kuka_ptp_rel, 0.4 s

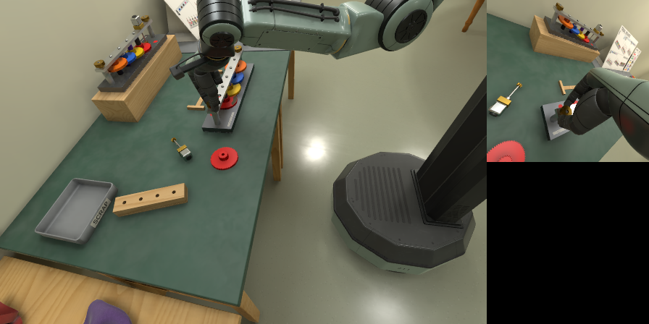R joints -27 31 78 -35 -96 64, 697 185 918, 0 0 -100, 70 -71 0, 9, tips 20 36 149, 21 76 150, 8 52 78, -13 50 69. Torso joints 680. Base. Camera 450 665 1310, 24 -58 -78, -97 -20 -15

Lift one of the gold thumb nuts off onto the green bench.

PTP_REL {A1 5.39, A2 -6.46, A3 10.82, A4 15.84, A5 12.07, A6 -33.39}
GRIP(0.0)
SET_middle({middle_x 0.0, middle_y 2.2, middle_z -2.0})
SET_ring({ring_x 0.0, ring_y 2.2, ring_z -0.9})
